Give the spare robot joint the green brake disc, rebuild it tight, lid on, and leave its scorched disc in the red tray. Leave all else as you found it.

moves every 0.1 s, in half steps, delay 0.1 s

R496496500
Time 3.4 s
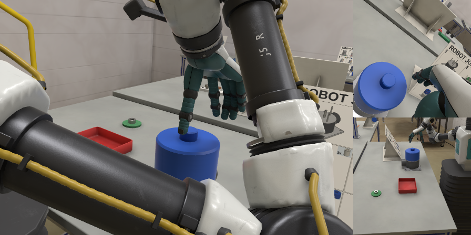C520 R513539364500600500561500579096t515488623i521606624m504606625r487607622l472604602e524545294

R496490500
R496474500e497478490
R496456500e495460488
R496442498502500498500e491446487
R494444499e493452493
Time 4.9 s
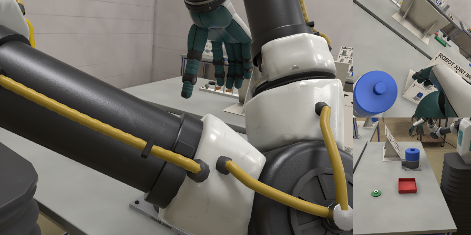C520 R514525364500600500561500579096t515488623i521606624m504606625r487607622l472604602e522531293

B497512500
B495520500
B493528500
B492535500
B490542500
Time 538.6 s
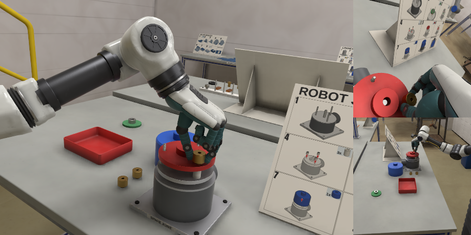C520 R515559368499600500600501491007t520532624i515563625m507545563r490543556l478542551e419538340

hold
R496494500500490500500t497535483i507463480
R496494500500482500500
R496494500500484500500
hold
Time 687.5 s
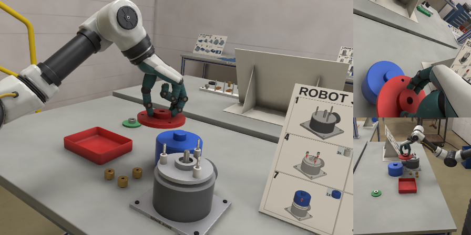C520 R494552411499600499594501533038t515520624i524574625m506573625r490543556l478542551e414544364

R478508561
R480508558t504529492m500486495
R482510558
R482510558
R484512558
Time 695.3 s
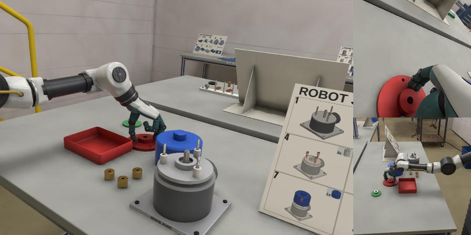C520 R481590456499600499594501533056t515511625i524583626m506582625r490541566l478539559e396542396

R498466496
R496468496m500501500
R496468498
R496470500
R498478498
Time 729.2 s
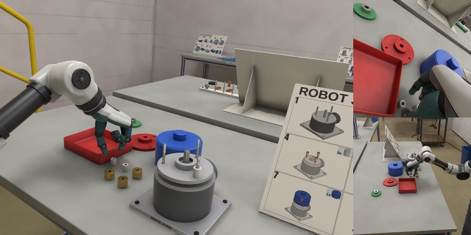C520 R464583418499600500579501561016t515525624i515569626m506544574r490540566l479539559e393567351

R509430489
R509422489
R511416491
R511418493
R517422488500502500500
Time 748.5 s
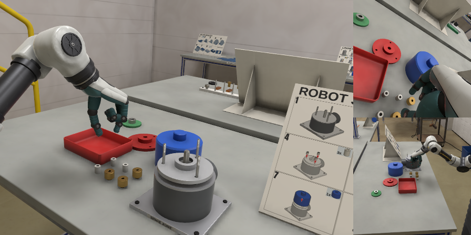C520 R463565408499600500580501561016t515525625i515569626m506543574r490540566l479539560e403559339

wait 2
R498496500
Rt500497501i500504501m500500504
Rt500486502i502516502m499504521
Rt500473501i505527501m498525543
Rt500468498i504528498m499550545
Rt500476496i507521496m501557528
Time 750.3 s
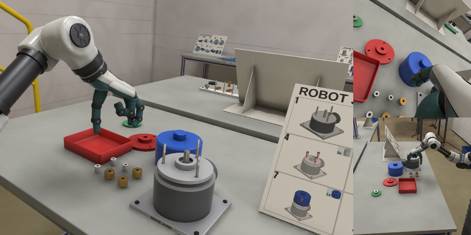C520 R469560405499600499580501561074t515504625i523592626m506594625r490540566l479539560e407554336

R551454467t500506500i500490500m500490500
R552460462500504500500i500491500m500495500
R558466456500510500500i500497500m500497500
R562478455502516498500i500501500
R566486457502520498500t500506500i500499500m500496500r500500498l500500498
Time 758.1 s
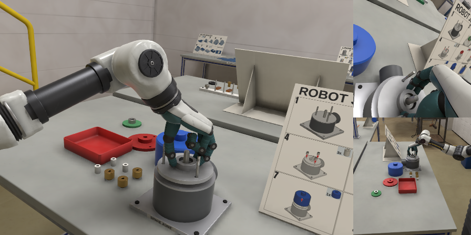C520 R509567379500600500594500533038t515520624i524573626m506573625r490542557l478542551e417541334

R496484498
R496484498
R496484500
R496482500
R496482500
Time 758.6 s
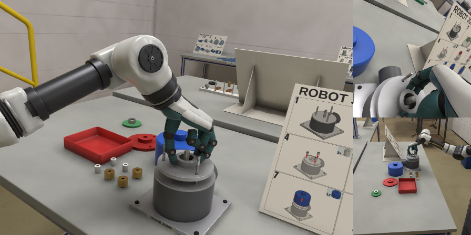C520 R509565379500600500594500533038t515520624i524573626m506573625r490542557l478542551e417540334

R496484500
R496486500
R496486500
R496486500
hold
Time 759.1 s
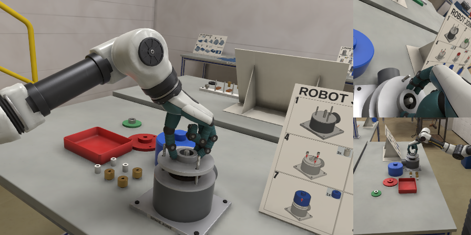C520 R509562379500600500594500533038t515520624i524573626m506573625r490542557l478542551e418540334

hold
hold
R498490500
R496484500
R496482500
R496480498
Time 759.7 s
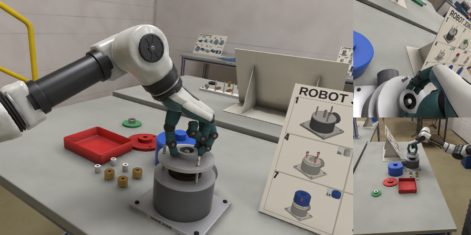C520 R509561379500600500594500533038t515520624i524573626m506573625r490542557l478542551e418539335

R496480498
R496480496
R496482498
R498482498
R496482500
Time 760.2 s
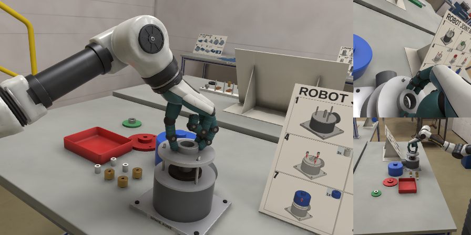C520 R509558379500600500594500533038t515520624i524573626m506573625r490542557l478542551e419538335

R496482500
R496480500
R498482498
R498482498
R498482496
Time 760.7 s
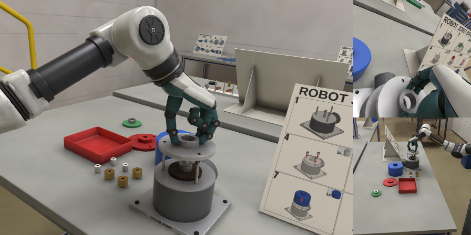C520 R509554379500600500594500533038t515520624i524573626m506573625r490542557l478542551e420537335

R496482498
R496482498
R496482500
R496482500
R494482501
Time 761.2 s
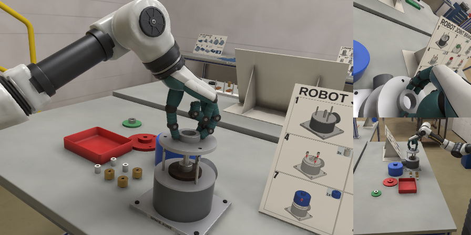C520 R509551379500600500594500533038t515520624i524573626m506573625r490542557l478542551e420536336

R494482499
hold
R496490498t504529492i498484496r500501499
hold
hold
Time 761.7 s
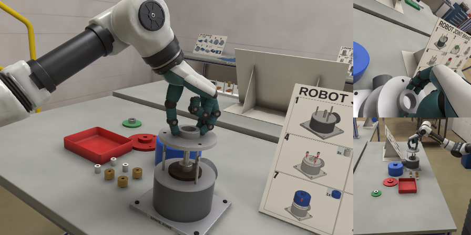C520 R509549378500600500594500533038t515520624i524573626m506573625r490543556l478542551e421535336

hold
R479496512500498500500
R462496526500496500500
R447496536500492500500
R443496536500492500500
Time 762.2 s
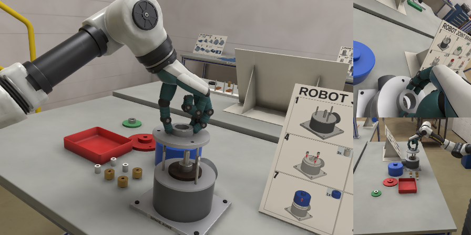C520 R505550382500600500594500535038t516520625i524573626m506573625r490543556l478542551e420536335

R441498536498490502500
R446498538500492502500
R446498540500492502500
R444502538500492500500t501529492
R443504536500490500500
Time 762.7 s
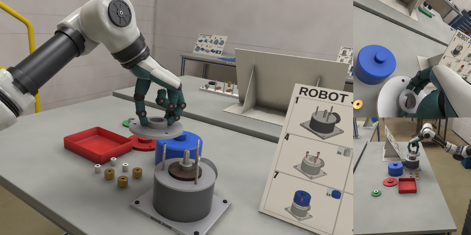C520 R492550391499600500591501542038t516520625i524573626m506573625r490543556l478542551e417541334

R441510534500492500500
R441512532500492502500
R439516528500494502500
R440518526500494500500
R442522526500494500500
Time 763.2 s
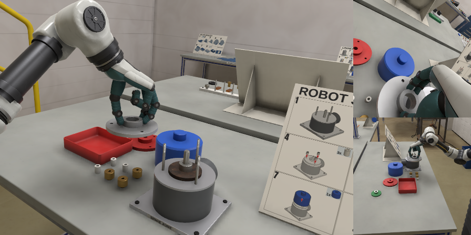C520 R477555399499600500588501547038t515520624i524573626m506573625r490543556l478542551e413548335

R442524524500494500500
R442524522500494500500
R440522522500494500500
R440522526
R440522526500494502500
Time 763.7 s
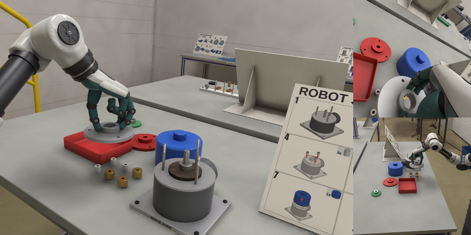C520 R463561405500600500585500552038t515520624i524573626m506573625r490543556l478542551e405557337

R438526524
R440524520500494500500
R440524518500494500500
R441522512
R438524506
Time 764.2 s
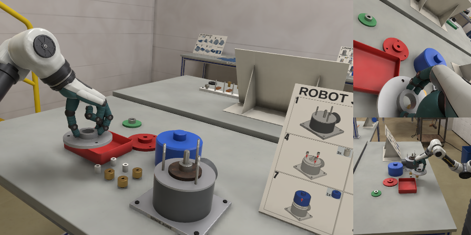C520 R449569410499600500583501556038t515520624i524573626m506573625r490543556l478542551e394567344

R436526501
R434524499
R436522499
R443524496
R458536498
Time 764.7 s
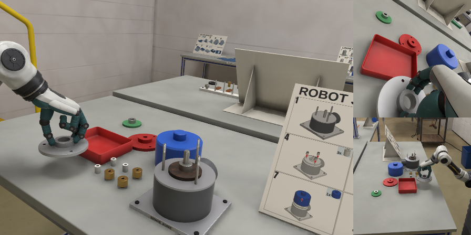C520 R434576410499600500583501556038t515520624i524573626m506573625r490543556l478542551e377576348

R474546499
R486548499
R494538499
R498520500
R498504500
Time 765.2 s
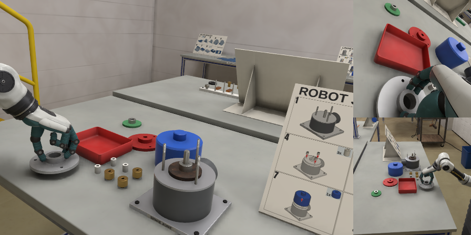C520 R429587410499600500583501556038t515520624i524573626m506573625r490543556l478542551e364580346

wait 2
R498496500
R496500500
R496502500
R498502502
R500500502
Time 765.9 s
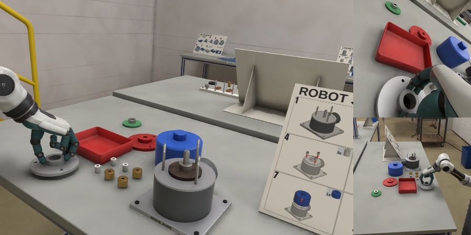C520 R429588410499600500583501556038t515520624i524573626m506573625r490543556l478542551e363580345

R500500502
R498500500
R498502500
R498502500
R498504498
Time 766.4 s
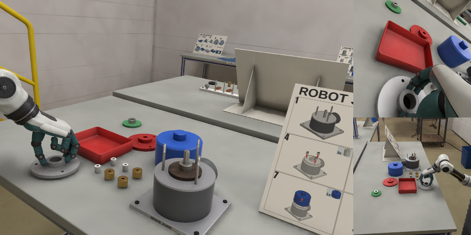C520 R429589410499600500583501556038t515520624i524573626m506573625r490543556l478542551e363580345

R498502498t503529492i497484496m501487496
R498502498
R498502500
R498496500
hold
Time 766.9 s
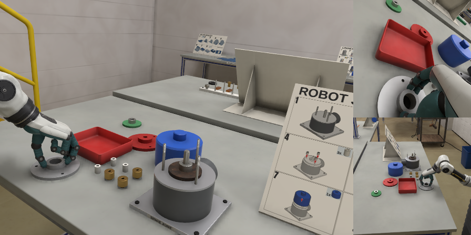C520 R429590410499600500583500556038t515520624i523573626m507573625r490543556l478542551e363580344

hold
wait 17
R496498502
R498498502
R498500502
hold
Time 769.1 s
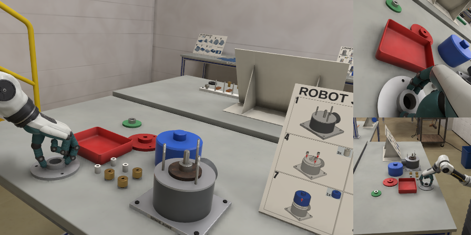C520 R429590410499600500583501556038t515520625i523573626m507573625r490543556l478542551e363580344

hold
R498496500
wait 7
Rt503528492i499485496m500488496
Rt501514497i499493498m500494498
Rt500499500i499500500m500501500
Rt500498500i499503500m500502500
Rt500496500i499504500m500504500
Rt500491500i500509500m500510500r500499502l500499502
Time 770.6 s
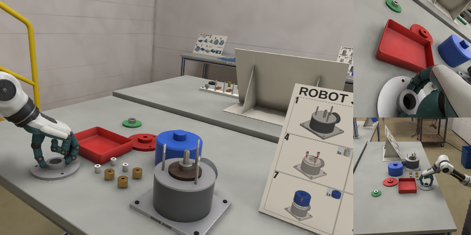C520 R429590410499600500583501556043t515517625i523575626m507575625r490543556l478542551e363580344

Rr500497504l501498503
Rt500496500i501505500m500505500r500498506l501498506
Ri501501500r500499503l500500504
Rm500499500r500500502l500500503
Rt500501500r500500502l500500502
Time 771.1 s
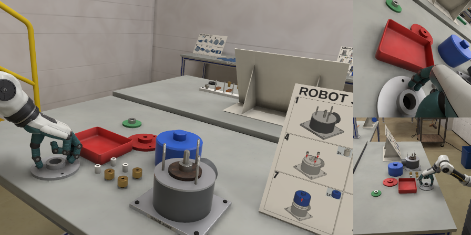C520 R429590410499600500583501556058t515510625i524583626m507583625r490540561l478540557e363580344

hold
Rr500500502
Rr500500502l500500501
Rr500500502
Rr500500502
R498496500l501499501
R498490502
R498480502
R498474502
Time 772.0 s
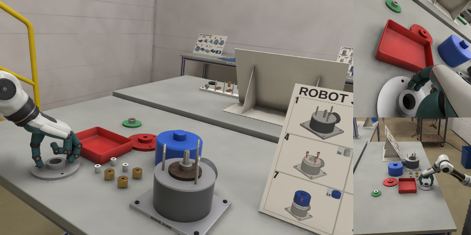C520 R429589410499600500583501556057t515511625i524583626m507583625r490540566l479539560e363580344

R498472502
R498470500
R498472498
hold
hold
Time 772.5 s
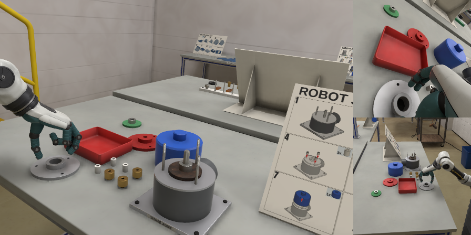C520 R429583410499600500583501556057t515511625i524583626m507583625r490540566l479539560e366580347

R498496502
hold
Rt500501500i500499500m500499500
R504486500t500505500i500495500m500495500
R514466499
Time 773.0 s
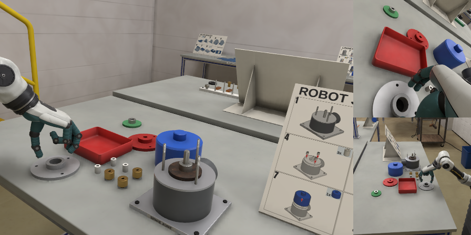C520 R430583410499600500583501556056t515511625i524582626m507582625r490540566l479539560e366579347

R528450497500502500500t500505500i500495500m500495500
R544442494500506500500t500504500i500496500m500496500
R557446488500512500500t500501500i500499500m500499500
R567452483500518498500t501509499i500495499m500495499r500500499l500500499
R568460481500522498500t500501500i500499500m500499500r501500500l500501500
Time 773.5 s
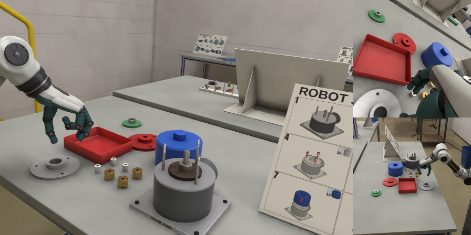C520 R440571408499600500586501551044t515517625i524576626m507576625r490540566l479539560e381574346

R566460481500522500500t501511498i499493499m499494499r500500499l500500499
R568460481500522500500t499498500i500501500m500501500r500500501l500500501
R572460481500522498500
R574464480500522498500m500503501
R574462478500522498500
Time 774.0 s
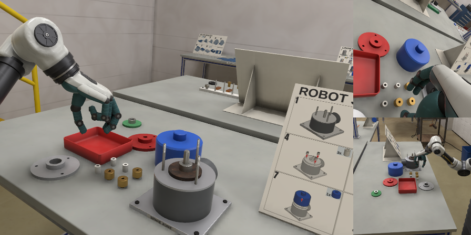C520 R458563403499600500594501534038t515521624i524574625m506574625r490540566l479539560e398564343

R572462479500522498500t500499500
R570462479500522498500
R570464479500524498500
R566468479500524498500
R562476476500528500500
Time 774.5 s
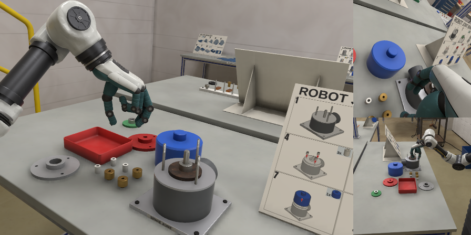C520 R477554398499600500599501515040t515519624i524574625m506575626r490540566l479539560e408555346

R557482470500532500500
R557486466500534498500
R555488464498534498500
R553488464500534498500
R551490465500534498500
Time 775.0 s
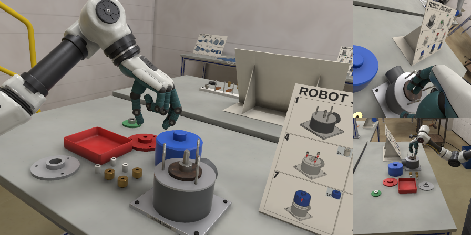C520 R493551390499600500599501487040t515519624i524574625m506575626r490540566l479539560e413548352

R551490465500534498500
R553492464498534498500
R551496469500534498500
R545502471500532498500
R530514481500524498500
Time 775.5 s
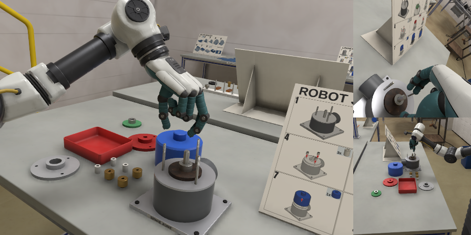C520 R507551381499600500591501459040t515519624i524574625m506575626r490540566l479539560e418539359

R511526489
R498524496
R496510498
hold
hold
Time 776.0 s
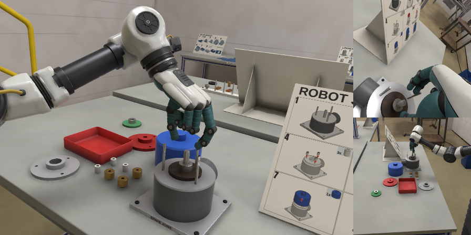C520 R510555379500600500588500452040t515519624i524574625m506575626r490540566l479539560e418538361

hold
hold
hold
R496494498
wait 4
R496500498
R496504496
R498506496
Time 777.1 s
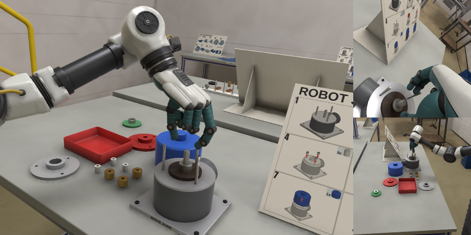C520 R510555379500600500588500452040t515519624i524574625m506575626r490540566l479539560e418538361

R498506496
R498508498
R498508498
R498508500
R498508500
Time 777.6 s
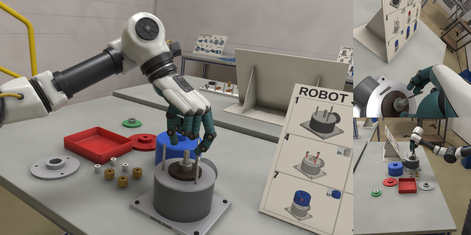C520 R510558378500600500588500452040t515519624i524574625m506575626r490540566l479539560e418539360

R498508500
R498506498
R498506500
R498506498
R496508498
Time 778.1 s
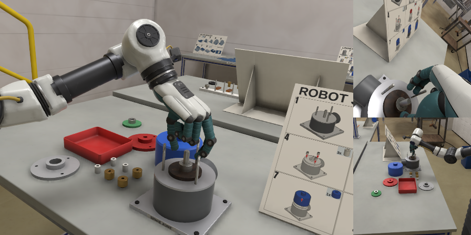C520 R510561378500600500588500452040t515519624i524574625m506575626r490540566l479539560e417540360

R496506498
R496506498
R498506500
R498508498
R498508498
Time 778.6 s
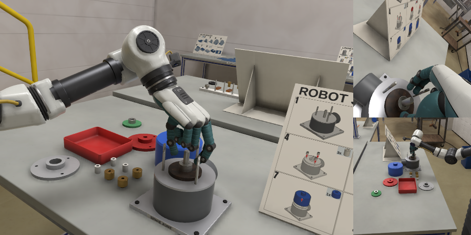C520 R510564378500600500588500452040t515519624i524574625m506575626r490540566l479539560e417541359

R498510498
R498510500
R496508502
R496508502
R496508500
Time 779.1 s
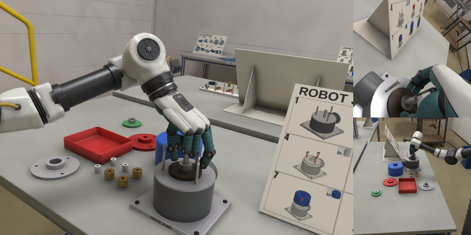C520 R510567378500600500588500452040t515519624i524574625m506575626r490540566l479539560e416542359

R496508498
hold
hold
hold
Rt500505500i500494500m500495500
R496496500i500490500
